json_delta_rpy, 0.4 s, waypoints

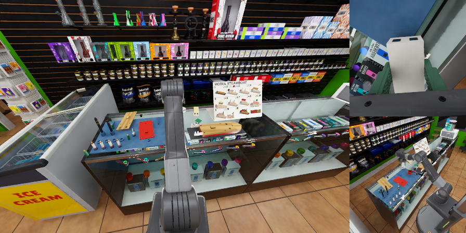R 739 36 43, -11 -2 -99, 66 75 -9, 47. Head 4 36. Camera -79 6 579, 81 6 -59, 7 -100 0

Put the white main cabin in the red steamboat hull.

{"arm": {"position": {"x": -10.1, "y": -11.3, "z": 36.8}, "rotation": {"roll": 0.0, "pitch": -0.7, "yaw": -3.7}, "grip": 0.34}, "head": {"pan": 0.1, "tilt": 0.0}}
